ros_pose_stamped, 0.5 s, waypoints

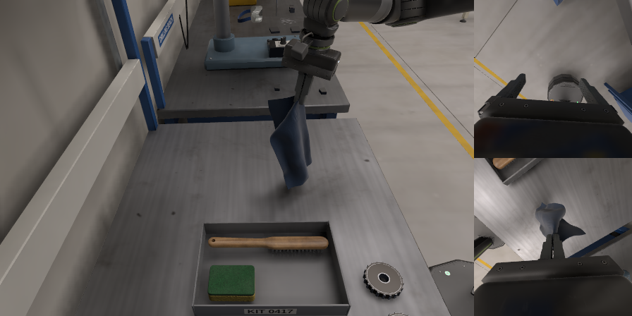R 463 -628 1168, 7 -13 -99, 32 -94 15, 2. L 641 234 995, 0 0 -100, 0 -100 0, 110. Camera 1010 -242 1547, -50 -57 -65, -72 69 -5
right_pose: {position: {x: 0.4626, y: -0.6280, z: 1.1676}, orientation: {x: 0.983, y: 0.165, z: 0.024, w: 0.073}}
right_gripper: {position: 0.0019}
left_pose: {position: {x: 0.6410, y: 0.2338, z: 0.9949}, orientation: {x: -1.000, y: 0.000, z: 0.001, w: 0.001}}
left_gripper: {position: 0.1100}

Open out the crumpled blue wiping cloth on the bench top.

right_pose: {position: {x: 0.4632, y: -0.6674, z: 1.1640}, orientation: {x: 0.938, y: 0.323, z: 0.045, w: 0.119}}
right_gripper: {position: 0.0003}
left_pose: {position: {x: 0.6410, y: 0.2337, z: 0.9950}, orientation: {x: -1.000, y: 0.000, z: 0.000, w: 0.000}}
